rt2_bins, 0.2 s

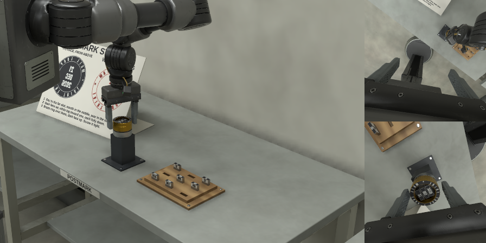R 403 -205 136, 0 0 -100, -81 59 0, 72. L 313 -49 510, 0 0 -100, 0 -100 0, 110. Camera -1116 -1026 890, 85 35 -40, 38 -92 1

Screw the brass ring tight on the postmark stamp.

0 128 128 128 128 128 189 88 128 128 128 128 128 128 0
